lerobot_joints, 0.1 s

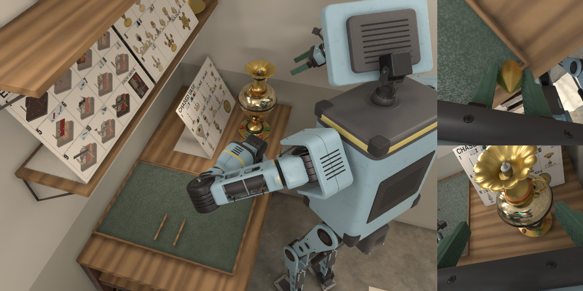R joints 64 29 -33 122 62 -87 28, 458 -74 409, 50 61 -61, 67 -72 -17, 110. L joints 55 63 -80 134 58 -84 58, 261 256 87, 0 0 -100, -24 -97 0, 30. Torso joints 519. Base. Camera -439 818 1274, 58 -34 -74, -51 -86 -1
{"right_j1.pos": 63.9, "right_j2.pos": 29.2, "right_j3.pos": -33.2, "right_j4.pos": 122.1, "right_j5.pos": 62.4, "right_j6.pos": -86.8, "right_j7.pos": 28.3, "right_grip.pos": 100, "left_j1.pos": 55.4, "left_j2.pos": 62.9, "left_j3.pos": -79.9, "left_j4.pos": 134.1, "left_j5.pos": 57.6, "left_j6.pos": -83.6, "left_j7.pos": 57.6, "left_grip.pos": 27, "t1.pos": 518.7, "forward.pos": 0.0, "left.pos": 0.0, "turn_left.pos": 0.0}

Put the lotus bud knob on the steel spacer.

{"right_j1.pos": 64.0, "right_j2.pos": 29.2, "right_j3.pos": -33.2, "right_j4.pos": 122.1, "right_j5.pos": 62.4, "right_j6.pos": -86.8, "right_j7.pos": 28.3, "right_grip.pos": 100, "left_j1.pos": 56.4, "left_j2.pos": 62.7, "left_j3.pos": -79.1, "left_j4.pos": 134.1, "left_j5.pos": 59.0, "left_j6.pos": -84.5, "left_j7.pos": 57.3, "left_grip.pos": 19, "t1.pos": 518.4, "forward.pos": 0.0, "left.pos": -0.1, "turn_left.pos": 0.0}
